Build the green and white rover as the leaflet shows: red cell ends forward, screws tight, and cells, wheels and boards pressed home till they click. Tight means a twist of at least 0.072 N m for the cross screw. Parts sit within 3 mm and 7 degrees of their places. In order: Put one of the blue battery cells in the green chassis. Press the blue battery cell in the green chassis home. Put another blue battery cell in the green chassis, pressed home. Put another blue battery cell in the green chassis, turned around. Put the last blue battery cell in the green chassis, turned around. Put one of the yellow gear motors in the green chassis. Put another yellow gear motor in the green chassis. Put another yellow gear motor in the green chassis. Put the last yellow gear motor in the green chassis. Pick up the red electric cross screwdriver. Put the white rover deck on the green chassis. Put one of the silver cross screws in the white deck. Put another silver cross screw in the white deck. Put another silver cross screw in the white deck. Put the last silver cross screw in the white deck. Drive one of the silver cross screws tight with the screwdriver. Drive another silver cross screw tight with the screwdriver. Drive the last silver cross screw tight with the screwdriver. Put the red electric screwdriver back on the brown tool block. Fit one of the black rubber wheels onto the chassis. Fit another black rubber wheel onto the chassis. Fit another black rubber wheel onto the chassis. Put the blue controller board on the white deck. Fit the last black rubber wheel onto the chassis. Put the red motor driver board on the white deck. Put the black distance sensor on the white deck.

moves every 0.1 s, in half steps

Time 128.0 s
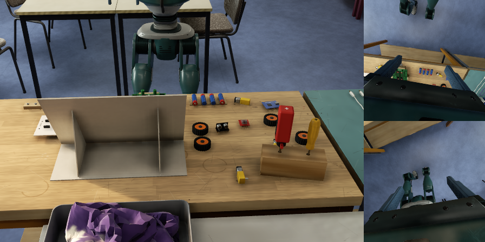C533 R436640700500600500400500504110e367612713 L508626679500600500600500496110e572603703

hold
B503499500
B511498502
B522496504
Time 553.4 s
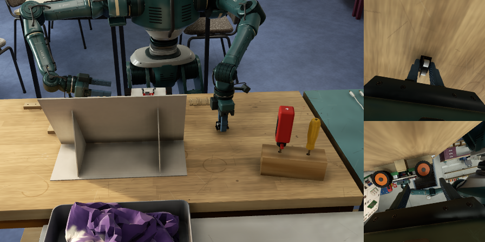C533 R431692603597521514486500599074e353634649 L535709561500600500515500401025e563626624

L495452505500514500500
L488446510500520500500
L484454511500528500500
L482470511500534500500
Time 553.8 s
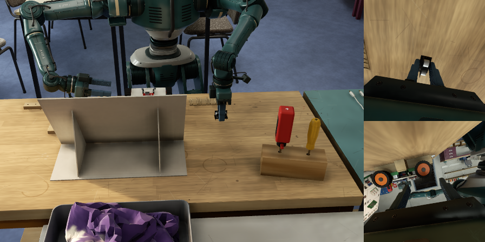C533 R431692603597521514486500599074e353634649 L533699563500600500501500400025e565620626

L482482511500538500500
L479482513500540500500
L479482515500538500500e498482502
L477484516502538500500
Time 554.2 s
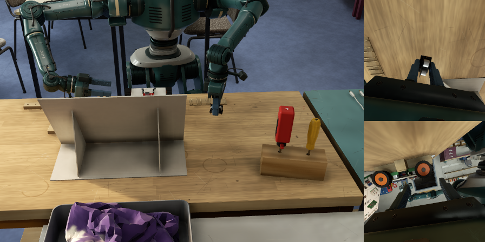C533 R431692603597521514486500599074e353634649 L529695565500600500473500404025e565617626

L475484518502538500500
L474486520500540500500
L476484520500538500500
L474484520500538502500
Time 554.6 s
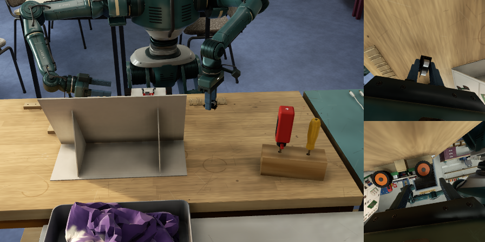C533 R431692603597521514486500599074e353634649 L524692569501600500447500415025e565614627

L475486518500538502500
L475488518500540500500
L474488520500540500500
L474490520500538500500
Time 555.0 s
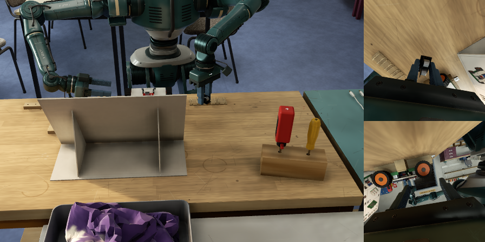C533 R431692603597521514486500599074e353634649 L518689573500600500425500434025e565612627

L472490519500538500500
L470490519500540500500
L470490519500540500500
L470490521500538500500
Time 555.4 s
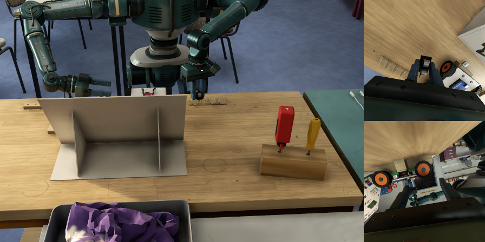C533 R431692603597521514486500599074e353634649 L512687577500600500409500458025e564611627

L470492521500538500500
L470494523502538500500
L468494521502538500500
L468494521500536500500
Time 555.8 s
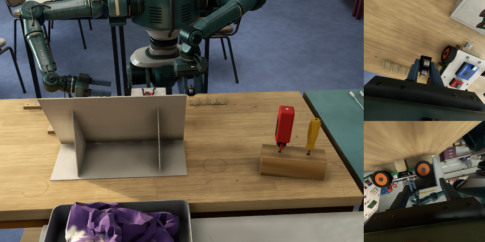C533 R431692603597521514486500599074e353634649 L506685582500600500401500484025e562611627

L481496513500524500500
L493498505
hold
hold
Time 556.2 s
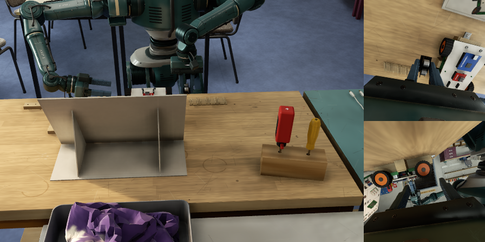C533 R431692603597521514486500599074e353634649 L503685583500600500400500495025e561611626

L486498508500516500500
L473496516500532500500
L468494519500538500500
L468494519500538500500
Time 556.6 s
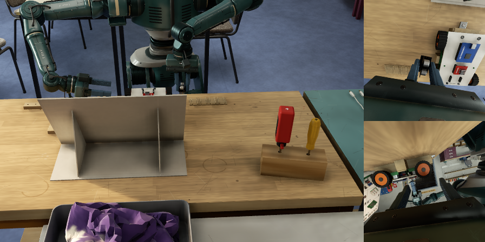C533 R431692603597521514486500599074e353634649 L499684586500600500401500513025e560611626

L468494519500538500500
L466496520500540500500
L468498521500540500500e482494497
L468498521500538500500
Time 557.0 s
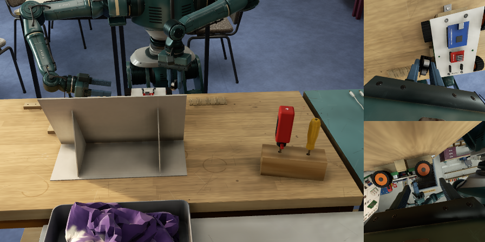C533 R431692603597521514486500599074e353634649 L492683590500600500409500541025e556610625

L470496521500538502500
L468496523500538502500
L468496523500540500500
L468498521500540500500
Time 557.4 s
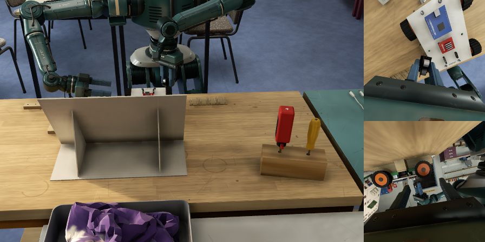C533 R431692603597521514486500599074e353634649 L486682594500600500424500565025e552610624

L468498521500538500500
L468500521500538500500
L466500520500538500500
L466502518500538500500
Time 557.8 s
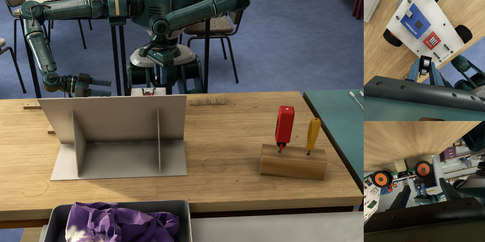C533 R431692603597521514486500599074e353634649 L479682599500600500445500583025e548611623

L469502517500538500500
L473504517500540500500
L475504516500538500500
L477506514500538500500
